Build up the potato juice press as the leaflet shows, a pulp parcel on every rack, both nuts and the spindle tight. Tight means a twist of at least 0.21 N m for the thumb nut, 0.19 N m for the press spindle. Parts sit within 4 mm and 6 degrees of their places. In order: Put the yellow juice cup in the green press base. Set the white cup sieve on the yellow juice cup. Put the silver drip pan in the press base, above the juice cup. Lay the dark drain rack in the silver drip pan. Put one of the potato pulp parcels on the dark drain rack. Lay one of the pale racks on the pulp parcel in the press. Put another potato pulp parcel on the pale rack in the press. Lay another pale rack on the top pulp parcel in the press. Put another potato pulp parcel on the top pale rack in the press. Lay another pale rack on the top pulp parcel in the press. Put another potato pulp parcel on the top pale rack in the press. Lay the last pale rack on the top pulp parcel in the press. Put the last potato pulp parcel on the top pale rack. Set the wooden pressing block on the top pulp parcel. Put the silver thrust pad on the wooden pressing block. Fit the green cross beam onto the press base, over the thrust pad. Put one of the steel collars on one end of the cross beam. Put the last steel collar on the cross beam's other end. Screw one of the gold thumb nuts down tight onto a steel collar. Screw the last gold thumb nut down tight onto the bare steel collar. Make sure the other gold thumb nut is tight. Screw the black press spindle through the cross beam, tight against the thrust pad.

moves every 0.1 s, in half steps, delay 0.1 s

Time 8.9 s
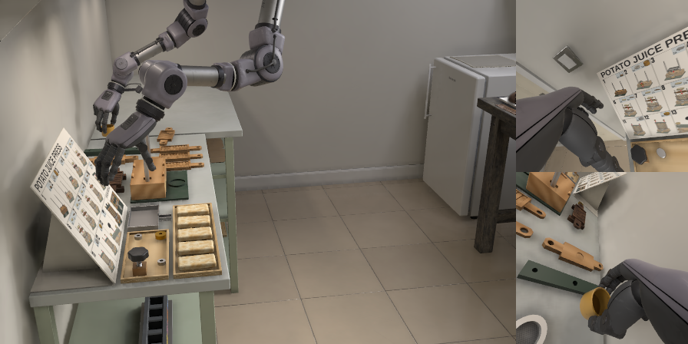C522 R358667781480598507466500406043t515518624i523576625m505575625r488543556l472540551e440575816 L430622556500600500584500554096t515512623i526395624m505394625r484394622l460398603e503578628

Rt502525494i499487498m500488497 B475545566
Rt502528492i499485497m500487496 B473547570
Rt503532491i499483497m500485496 B473547569
Rt503531491 B474545567
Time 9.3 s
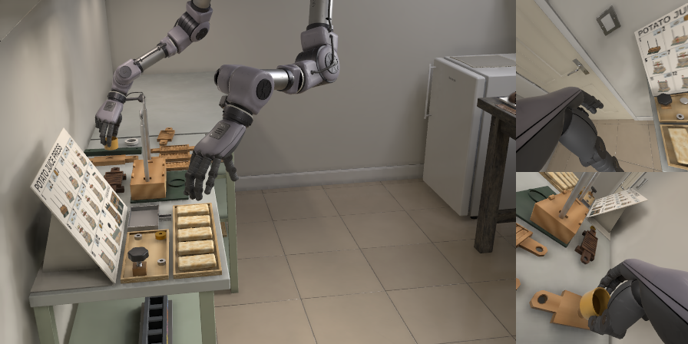C522 R369667744480598503485500401042t515519624i523576625m505575625r488543556l472540550e443575795 L483622536500600500573500569096t515512623i526395624m505394625r484394622l460398603e538578622

R503500500 B478539557
Rm500485495 B484530544
B491518526
Rt503528493i499484497m500486496
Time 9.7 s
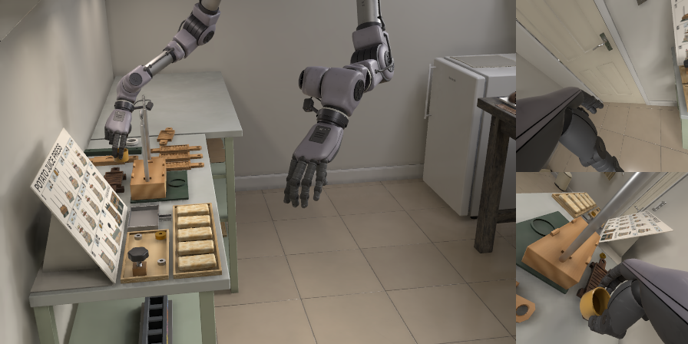C522 R384667716480598500500500400042t515519624i523576626m505575625r488543556l472540550e449575776 L528622528500600500561500579096t515512623i526395624m505394625r484394622l460398603e572578621

Rt502520496i499489498m500490497
Rt502519496
Rm500491497
hold
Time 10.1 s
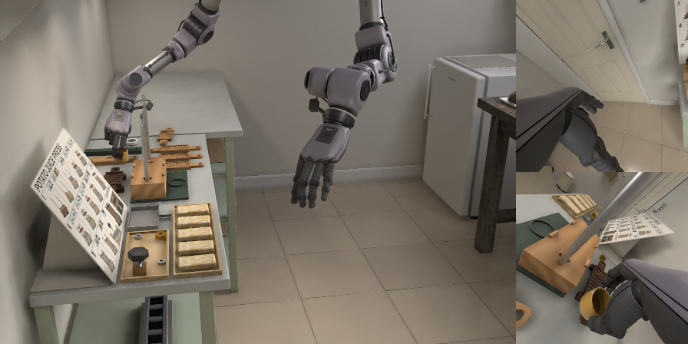C522 R384667715479598500500500400043t515518624i523576626m505575625r488543556l472540550e449575775 L529622528500600500561500579096t515512623i526395624m505394625r484394622l460398603e575578622

Rt502523495i499488498m500489497
Rt502528493i499485497m500487496
Rt503531491i499483497m500485496
hold
Rt503531491
hold
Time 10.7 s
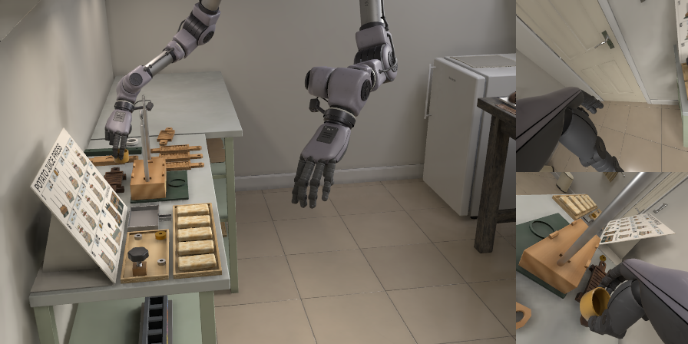C522 R384667715479598500500500400042t515519624i523576626m505575625r488543556l472540550e449575775 L529622528500600500561500579096t515512623i526395624m505394625r484394622l460398603e575578622

R503492520t502522495i499488498m500489497
R507480550500498500500t502520496i499489498m500490497
R524468572500496500500t502519496
R546462568500494500500t502520496
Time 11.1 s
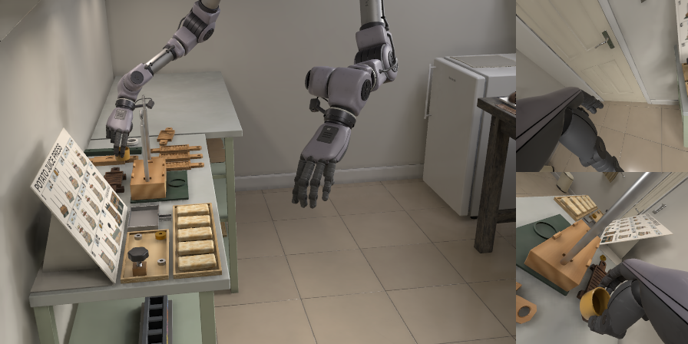C522 R385665719479598500501500400043t515518624i523576626m505575625r488543556l472540550e449572779 L529622528500600500561500579096t515512623i526395624m505394625r484394622l460398603e575578621

R574466542500494500500
R591472512t502524494i499487497m500489497
R602476489499496498500t502529492i499485497m500487496
R602478479499496498500t503532491i499484497m500485496
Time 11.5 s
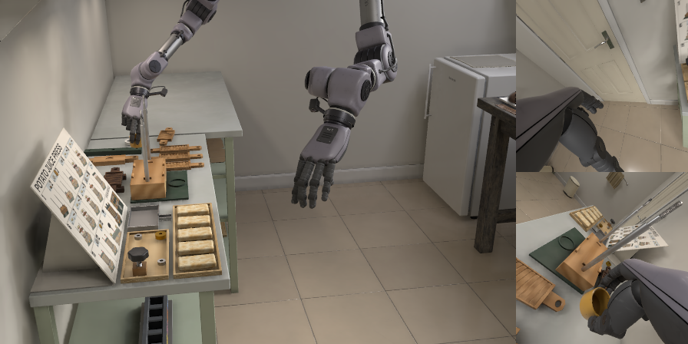C522 R398658729479598499504500400043t515518624i523576626m505575625r488543556l472540550e452559796 L529622528500600500561500579096t515512623i526395624m505394625r484394622l460398603e575578621

R596484471500496500500
R594490465500496500500m500485495
R587502450500494500500t503530491
R572514436t502521495i499488498m500490497
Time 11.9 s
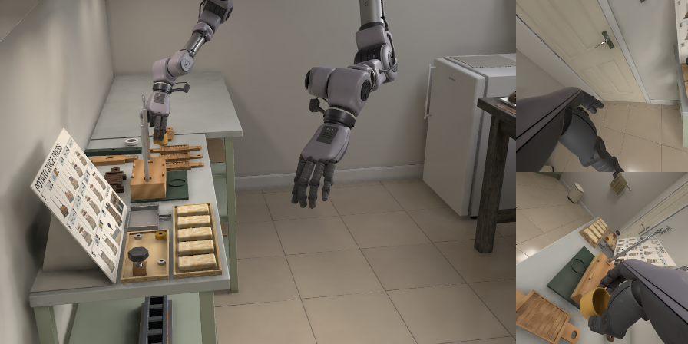C522 R419654723479598499507500400042t515519624i523576626m505575625r488543556l472540550e467561800 L529622528500600500561500579096t515512623i526395624m505394625r484394622l460398603e575578622

R553528420500496500500
R534540415499496498500t502520496i499489498m500491497
R520546410499496498500t502523495i499488498m500490497
R514546412500496500500t503526493i499486497m500488496
